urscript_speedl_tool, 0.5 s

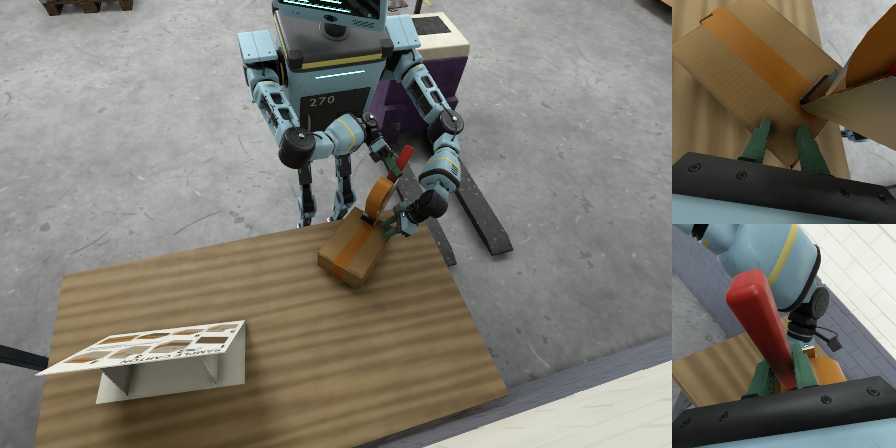R 261 851 753, 55 30 -78, -36 -77 -54, 22. L 233 995 611, -57 82 2, 4 0 100, 35. Base. Camera 1115, 5 84 53, 100 -5 0

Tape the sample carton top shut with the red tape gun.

speedl(in_tool([0.037, -0.070, -0.020, -0.07, 0.00, -0.13]), a=5) # right
rq_move(255) # right
speedl(in_tool([0.000, 0.000, 0.000, 0.00, 0.00, 0.00]), a=5) # left
rq_move(172) # left
set_base([0.000, 0.000, 0.000])
